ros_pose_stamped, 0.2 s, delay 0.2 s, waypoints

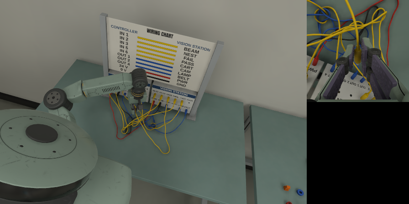R 678 -61 140, 10 6 -99, -49 87 0, 12. Base. Camera -32 -233 1041, 66 8 -75, 24 -96 12
pose: {position: {x: 0.6785, y: -0.0614, z: 0.1404}, orientation: {x: -0.255, y: 0.965, z: 0.014, w: 0.054}}
gripper: {position: 0.0123}
base: {forward: 0.0000, left: 0.0000, turn_left: 0.000}

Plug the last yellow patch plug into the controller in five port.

pose: {position: {x: 0.7314, y: -0.0361, z: 0.1464}, orientation: {x: -0.080, y: 0.995, z: 0.005, w: 0.060}}
gripper: {position: 0.0003}
base: {forward: 0.0000, left: -0.0004, turn_left: 0.001}
